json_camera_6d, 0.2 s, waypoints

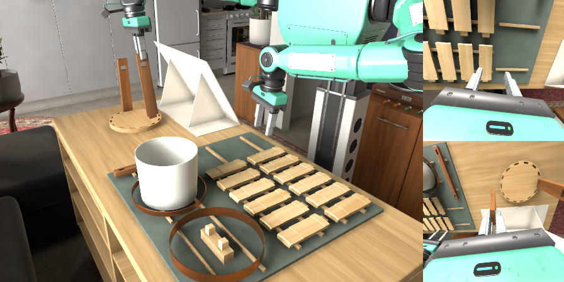R -230 -284 1124, 10 91 40, -58 -28 77, 11. L 156 -42 1020, -10 87 48, -43 -47 77, 51. Base. Camera 541, 0 -89 -45
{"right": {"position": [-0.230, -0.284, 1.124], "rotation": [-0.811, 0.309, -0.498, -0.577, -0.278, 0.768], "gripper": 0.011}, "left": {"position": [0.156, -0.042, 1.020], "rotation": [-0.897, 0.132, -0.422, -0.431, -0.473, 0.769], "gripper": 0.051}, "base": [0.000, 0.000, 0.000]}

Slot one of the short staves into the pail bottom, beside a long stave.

{"right": {"position": [-0.249, -0.272, 1.144], "rotation": [-0.851, 0.248, -0.462, -0.524, -0.356, 0.774], "gripper": 0.000}, "left": {"position": [0.171, -0.008, 1.025], "rotation": [-0.850, 0.231, -0.473, -0.526, -0.392, 0.755], "gripper": 0.051}, "base": [0.000, 0.000, 0.000]}
